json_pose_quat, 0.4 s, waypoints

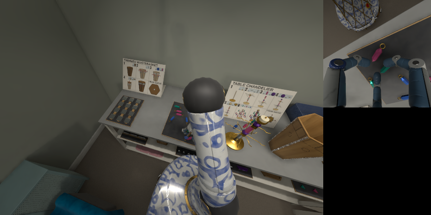R 379 89 882, 1 0 -100, 82 58 0, 33, tips 0 -25 132, 21 12 132, -21 12 132. Base. Head 20 52. Camera 11 177 1608, 58 21 -79, 34 -94 0
{"arm": {"position": [0.379, 0.089, 0.882], "rotation": [0.003, 0.460, 0.888, 0.000], "gripper": 0.033, "thumb": [0.000, -0.025, 0.132], "index": [0.021, 0.012, 0.132], "middle": [-0.021, 0.012, 0.132]}, "base": [0.000, 0.000, 0.000], "head": [0.348, 0.908]}

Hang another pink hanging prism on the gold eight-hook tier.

{"arm": {"position": [0.379, 0.091, 0.864], "rotation": [0.003, 0.462, 0.887, 0.000], "gripper": 0.034, "thumb": [0.000, -0.025, 0.133], "index": [0.022, 0.012, 0.133], "middle": [-0.022, 0.013, 0.133]}}
